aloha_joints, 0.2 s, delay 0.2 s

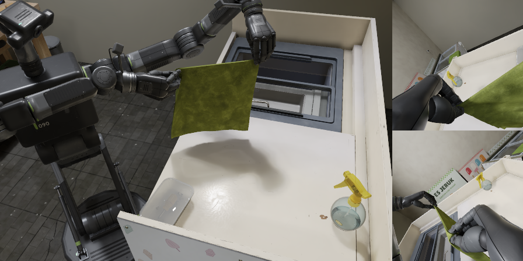R joints 118 -14 -87 83 -112 25 -44, 280 400 325, -44 85 -28, 90 42 -11, 0, tips 15 42 125, 27 50 126, 4 48 126, -13 47 122, -28 49 109. L joints 142 82 -85 56 94 -100 -33, 342 656 326, 20 -5 -98, -96 20 -21, 0, tips 13 -39 125, 17 -51 126, 4 -49 125, -13 -47 122, -28 -49 109. Torso joints 320. Camera 1079 104 919, -65 28 -70, 45 89 -5
[2.481, 1.434, -1.484, 0.980, 1.648, -1.749, -0.575, 0.00, 0.013, -0.039, 0.125, 0.017, -0.051, 0.126, 0.004, -0.049, 0.125, -0.013, -0.047, 0.122, -0.028, -0.049, 0.109, 2.066, -0.250, -1.518, 1.445, -1.952, 0.439, -0.760, 0.00, 0.015, 0.042, 0.125, 0.027, 0.050, 0.126, 0.004, 0.048, 0.126, -0.013, 0.047, 0.122, -0.028, 0.049, 0.109, 0.320]

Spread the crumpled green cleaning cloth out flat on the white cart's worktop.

[2.481, 1.434, -1.484, 0.980, 1.647, -1.749, -0.575, 0.00, 0.018, -0.064, 0.115, 0.020, -0.035, 0.119, 0.005, -0.043, 0.122, -0.013, -0.047, 0.122, -0.028, -0.049, 0.109, 2.065, -0.249, -1.518, 1.447, -1.953, 0.438, -0.760, 0.00, 0.017, 0.065, 0.115, 0.020, 0.036, 0.120, 0.005, 0.042, 0.122, -0.013, 0.047, 0.122, -0.027, 0.049, 0.109, 0.320]
